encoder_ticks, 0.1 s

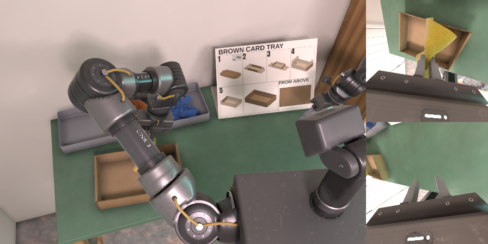R joints 88 42 -92 97 -62 16 -49, 542 -189 160, -2 51 -86, 28 -82 -49, 41. L joints 128 38 -136 121 -77 13 -12, 440 394 236, -6 30 -95, 12 -94 -31, 11. Torso joints 806. Base. Camera -242 295 1203, 61 -2 -79, -6 -100 -2
3044,2530,997,3147,1345,2233,1487,41,3503,2482,502,3422,1175,2196,1912,11,806,0,0,2048

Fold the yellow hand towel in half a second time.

3044,2530,997,3147,1345,2233,1487,41,3483,2438,528,3408,1181,2215,1951,6,806,0,0,2048
